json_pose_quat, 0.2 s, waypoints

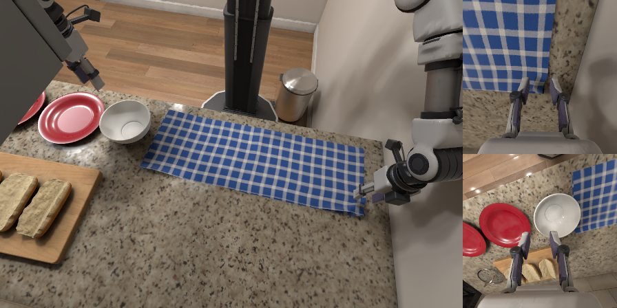R 578 -300 194, 0 0 -100, 26 97 0, 37. L 674 465 46, 0 -2 -100, 1 100 -2, 38. Camera 925 139 632, -45 -8 -89, -21 98 1
{"right": {"position": [0.578, -0.300, 0.194], "rotation": [0.001, 0.130, 0.991, -0.002], "gripper": 0.037}, "left": {"position": [0.674, 0.465, 0.046], "rotation": [0.002, -0.006, -1.000, 0.012], "gripper": 0.038}}

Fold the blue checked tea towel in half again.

{"right": {"position": [0.579, -0.299, 0.194]}, "left": {"position": [0.680, 0.469, 0.020], "rotation": [0.000, -0.009, -1.000, 0.021]}}
